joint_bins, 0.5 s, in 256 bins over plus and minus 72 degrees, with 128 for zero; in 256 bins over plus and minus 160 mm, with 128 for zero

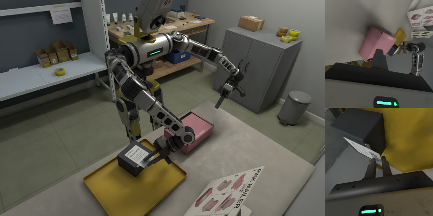R joints 94 23 -135 59 -88 102 99, 473 -375 946, -40 -69 -60, 76 12 -64, 17. L joints 60 48 -62 89 -68 65 -137, 489 124 1001, 3 -76 -65, 27 -62 74, 0. Torso joints 468. Base. Camera 884 -741 1684, -54 57 -62, 70 71 4

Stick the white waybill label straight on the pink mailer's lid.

130 129 128 129 128 129 128 13 128 128 128 128 128 128 128 0 128 128 128 128
